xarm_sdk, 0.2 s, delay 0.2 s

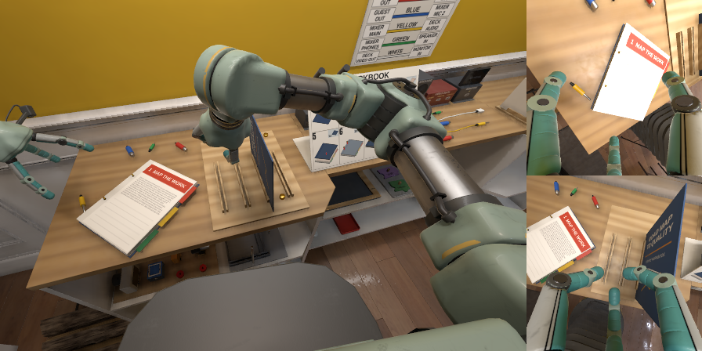R 506 24 251, 51 15 -85, -11 -97 -23, 32, tips 0 -26 145, 20 11 145, -20 11 145. L 577 448 167, 12 -41 -91, 29 -86 42, 142, tips 0 82 147, 71 -41 147, -71 -41 147. Base. Head -9 49. Camera 104 -9 590, 65 -10 -75, -15 -99 0
right.set_servo_cartesian([505.7, 24.2, 250.5, -164.8, -28.3, -13.6])
right.set_gripper_position(189)
right.move_thumb(0.0, -25.9, 145.5)
right.move_index(19.8, 11.3, 145.2)
right.move_middle(-19.6, 11.5, 145.2)
left.set_servo_cartesian([576.8, 448.4, 166.9, 155.0, 1.1, 18.2])
left.set_gripper_position(850)
left.move_thumb(0.0, 81.5, 147.0)
left.move_index(70.9, -41.0, 146.8)
left.move_middle(-70.8, -41.2, 146.9)
base.move(0.0, 0.0, 0.0)
head.move(-8.5, 48.7)

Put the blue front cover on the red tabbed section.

right.set_servo_cartesian([539.1, -68.3, 284.5, -177.6, -23.7, 1.3])
right.set_gripper_position(237)
right.move_thumb(0.0, -27.7, 146.3)
right.move_index(24.5, 13.5, 146.7)
right.move_middle(-24.1, 14.3, 146.7)
left.set_servo_cartesian([576.7, 448.3, 166.0, 155.0, 1.2, 18.2])
left.move_thumb(0.0, 81.6, 146.9)
left.move_index(71.2, -41.3, 147.0)
left.move_middle(-70.7, -41.2, 147.0)
